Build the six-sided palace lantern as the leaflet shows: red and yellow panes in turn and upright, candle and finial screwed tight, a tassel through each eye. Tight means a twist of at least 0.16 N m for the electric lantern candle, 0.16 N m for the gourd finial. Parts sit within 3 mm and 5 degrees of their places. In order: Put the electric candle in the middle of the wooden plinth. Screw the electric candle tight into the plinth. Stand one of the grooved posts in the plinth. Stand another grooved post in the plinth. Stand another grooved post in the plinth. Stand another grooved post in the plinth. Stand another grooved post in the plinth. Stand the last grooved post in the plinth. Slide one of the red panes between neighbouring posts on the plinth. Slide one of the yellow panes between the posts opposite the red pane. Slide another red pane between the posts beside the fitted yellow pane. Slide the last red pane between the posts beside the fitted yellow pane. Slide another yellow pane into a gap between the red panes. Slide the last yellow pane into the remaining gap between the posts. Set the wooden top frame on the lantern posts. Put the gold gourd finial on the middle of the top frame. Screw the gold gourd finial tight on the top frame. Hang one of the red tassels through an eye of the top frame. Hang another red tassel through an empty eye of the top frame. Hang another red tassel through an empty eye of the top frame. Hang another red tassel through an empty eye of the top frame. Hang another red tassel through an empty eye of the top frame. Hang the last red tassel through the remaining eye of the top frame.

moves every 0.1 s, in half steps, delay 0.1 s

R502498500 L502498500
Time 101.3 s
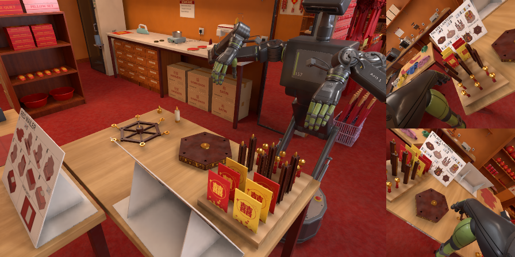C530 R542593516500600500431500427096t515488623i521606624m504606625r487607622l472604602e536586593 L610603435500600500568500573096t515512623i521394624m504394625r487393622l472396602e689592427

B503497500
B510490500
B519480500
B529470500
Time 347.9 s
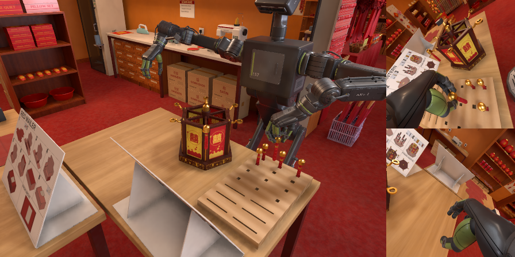C530 R455593534500600499431499428052t515513624i524580625m506581625r490541566l478539560e494563623 L575615429499600500598501482014t515468624i524439625m506439625r490460558l479460553e671568432

L401438527502486500500r499499498l500499498
L399436527500484502500
L400436529500484502500
L402436530500484502500r500498499l500499499
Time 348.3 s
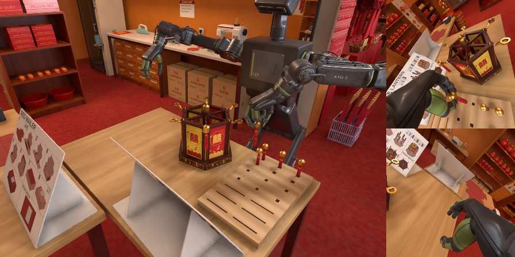C530 R455593534500600499431500428052t515513624i524580625m506581625r490541566l478539560e494563623 L554601435499600501600501493014t515468624i524439625m506439625r490459556l478459551e650559427

L400438529500484502500
L400440529500484502500e396452512
L396452530500484502500e396454520
L392462530499484504500e393462528
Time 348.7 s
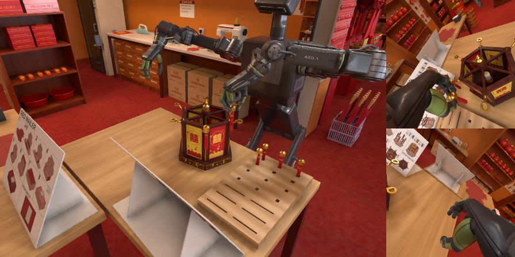C530 R455593534500600499431499428052t515513624i524580625m506581625r490541566l478539560e494563623 L532588441498600501600502504014t515468624i524439625m506439625r490457555l478458551e628549429

L388478531499482504500e389472537
L388488531500482502500
L387496533500482502500
L388498531501482504500
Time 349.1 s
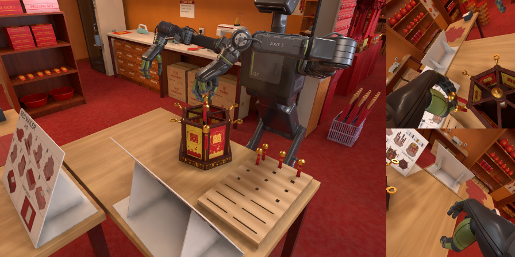C530 R455593534500600499431500428052t515513624i524580625m506581625r490541566l478539560e494563623 L507584448498600501599502517014t515468624i524439625m506439625r490457555l478458551e603545439

L398500529501484504500
L414502524500486502500e411508566
L442504517500490502500e438506553
L468508508
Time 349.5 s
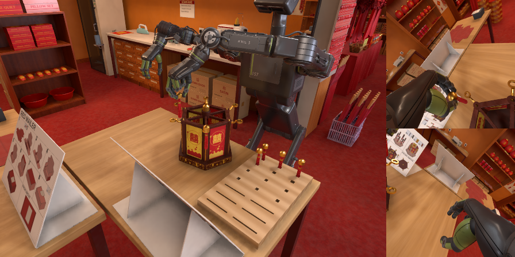C530 R454593534500600499431499428052t515513624i524580625m506581625r490541566l478539560e494563623 L486585454497600502596502528014t515468624i524439625m506439625r490457555l478458551e585546452

L490506500
hold
hold
hold
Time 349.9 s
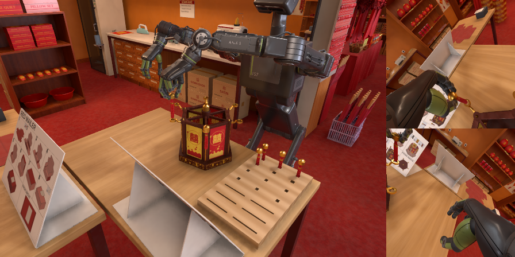C530 R455593534500600499431499428052t515513624i524580625m506581625r490541566l478539560e494563623 L483586454496600502596503529014t515468624i524439625m506439625r490457556l478458551e584547453

hold
L502502500498498498500
L500504500499498496500
L502506500e485516505
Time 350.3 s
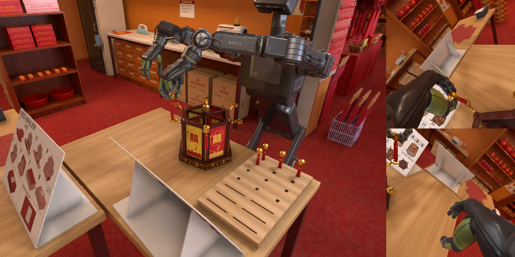C530 R455593534500600499431499428052t515513624i524580625m506581625r490541566l478539560e494563623 L482586454497600501595502530014t515468624i524439625m506439625r490457556l478458551e582548455

L502506500e490518500
L504506499e492514498
L504506499
L504508501
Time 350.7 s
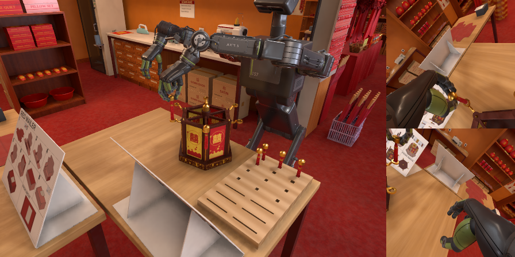C530 R455593534500600499431500428052t515513624i524580625m506581625r490541566l478539560e494563623 L482588454498600501595501530014t515468624i524439625m506439625r490457556l478458551e582551454

L504506501
hold
hold
Lt501482494
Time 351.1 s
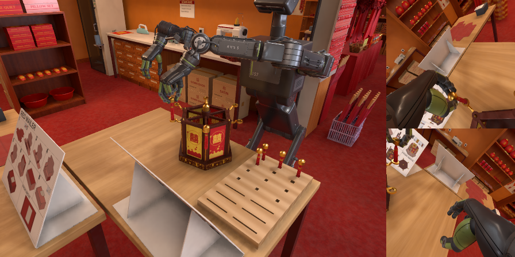C530 R455593534500600499431499428052t515513624i524580625m506581625r490541566l478539560e494563623 L482590454498600501595501530014t515468624i524439625m506439625r490457556l478458551e582551453

hold
hold
hold
hold
L506498499
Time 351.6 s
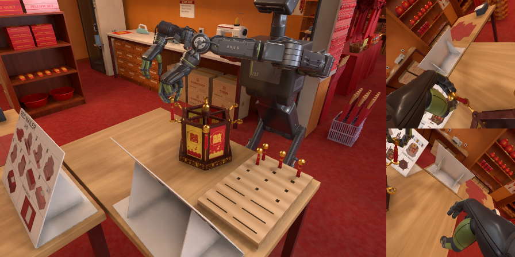C530 R455593534500600499431499428052t515513624i524580625m506581625r490541566l478539560e494563623 L482590454498600501595501530014t514468624i524439625m506438625r490457555l478458551e582551453

hold
hold
hold
L502522500
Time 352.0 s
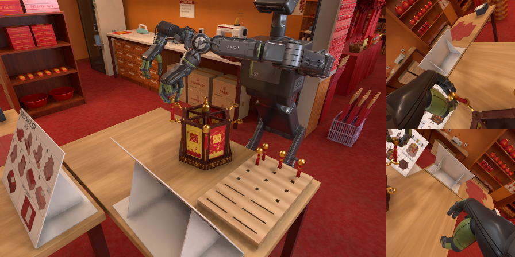C530 R455593534500600499431499428052t515513624i524580625m506581625r490541566l478539560e494563623 L483590454498600501595501530014t514468624i524439625m506438625r490457555l478458551e582551453

L502550500
L504566499500498498500
L504566499
L502558500e496524497
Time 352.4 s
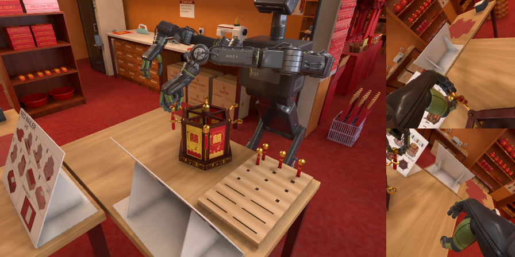C530 R455593534500600499431499428052t515513624i524580625m506581625r490541566l478539560e494563623 L482602454499600501595500531014t514468624i524439625m506438625r490457555l478458551e582557451

L504546501
L504522501
L504506501
hold
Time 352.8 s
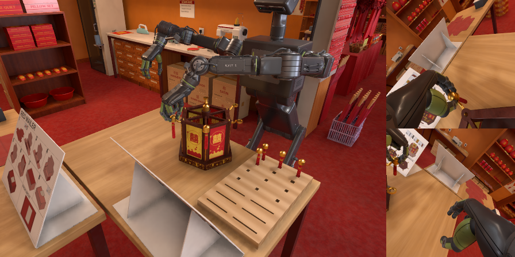C530 R455593534500600499431499428052t515513624i524580625m506581625r490541566l478539560e494563623 L482609454499600501595500531014t514468624i524439625m506439624r490457555l478458551e582559450

Li497511496
Lt502487496i498509497m500506498
L504500501t501495499i499503499m500502499
Lt500501500i501499500m500499500
Lt500503500i500497500m500497500
L504494499t500505500i500495500m500495500
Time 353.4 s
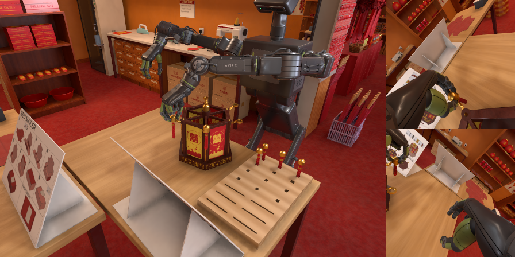C530 R455593534500600499431499428052t515513624i524580625m506581625r490541566l478539560e494563623 L482609454499600501595501531018t514470624i525437625m505437625r490457555l478458551e582559450

L506472499t501511500i500488500m500489500r500502504l500502504
L513448498500502502500t501508500i500490500r500501503l500501503
L531446496500506502500i500494500m501495501r500502506l501502506
L555460491500508500500l501500503
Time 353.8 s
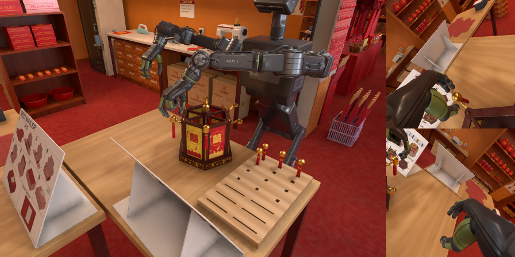C530 R454593534500600499431500428052t515513624i524580625m506581625r490541566l478539560e494563623 L485601454499600501596501529038t515479624i524426625m506427625r490459559l478460554e585556448

L586480487500514500500l500500503e572480447
L610492481500520500500r500500502l500500502e594486437
L626498480500522500500i499501500r500500502e611496436
L628498481500522498500r500500502e615504445
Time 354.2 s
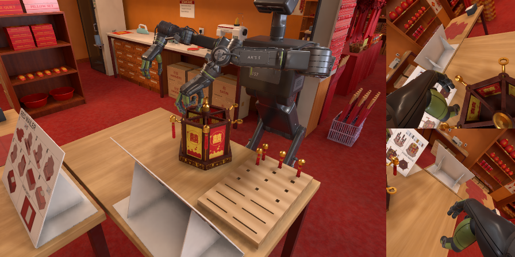C530 R455593534500600499431499428052t515513624i524580625m506581625r490541566l478539560e494563623 L506599450498600500599502517038t515480624i524427625m506427626r490460563l478460558e605553435

L630498481500522498500r500500502l500500501
L628496481500524498500r500500502
L628498483500524498500
L628502481500524498500l501501501
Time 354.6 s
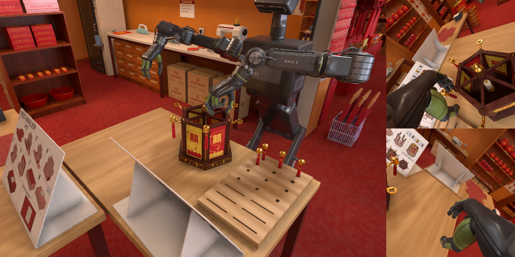C530 R455593534500600499431499428052t515513624i524580625m506581625r490541566l478539560e494563623 L533599446498600500600502500037t515480624i523427625m506427626r490460566l478460559e631556427

L628512481500522498500e623526496
L622526481500522498500e619530505
L607548485500520498500
L586568489500516498500
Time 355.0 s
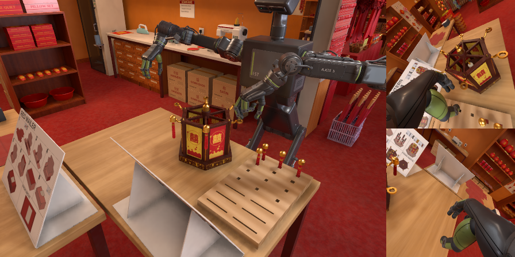C530 R455593534500600499431499428052t515513624i524580625m506581625r490541566l478539560e494563623 L558605442498600499599502485037t515480624i523427625m506427626r490460566l479461560e656563427

L561576492500512498500
L538576495
L521574498502504498500
L510572500
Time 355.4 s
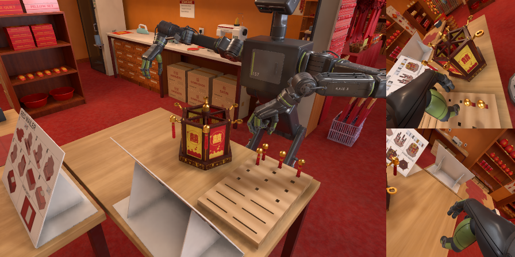C530 R455593534500600499431500428052t515513624i524580625m506581625r490541566l478539560e494563623 L567621441499600500598501479037t515480624i523427625m506427626r490460566l479461560e665571429

L506570501e498516500
L504568503
L502558502500500502500
L502544502
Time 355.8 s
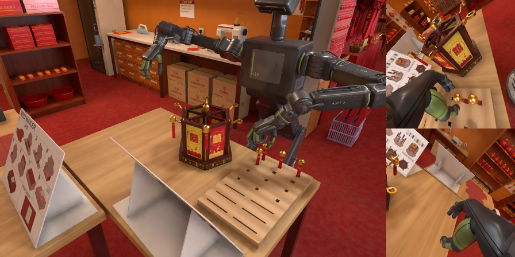C530 R455593534500600499431499428052t515513624i524580625m506581625r490541566l478539560e494563623 L568635440500600500598500478037t515480624i523427625m506427626r490460566l479461560e665574429

L502524500
hold
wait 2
L502498500
hold
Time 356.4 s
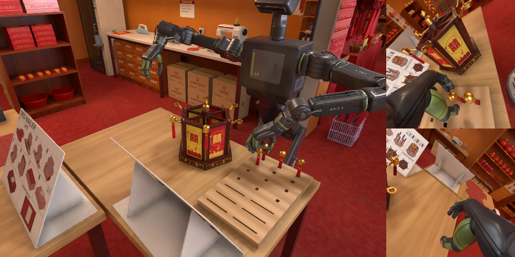C530 R455593534500600499431499428052t515513624i524580625m506581625r490541566l478539560e494563623 L568639440499600500598501479037t515480624i523427625m506427626r490460566l479461560e664576429

L500500500
hold
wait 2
Lt500489501i500512500m500512500
hold
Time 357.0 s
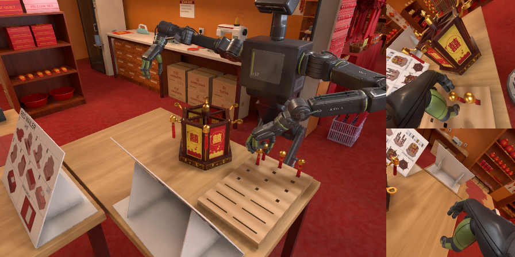C530 R455593534500600499431499428052t515513624i524580625m506581625r490541566l478539560e494563623 L567640440499600500598501479033t515478624i523430626m507430626r490460566l479461560e664576429

Lt500489500i500512500m500512500
hold
Lt501495499i500503499m500502499
Lt501487496i499505498m499505497r500500498l500500498
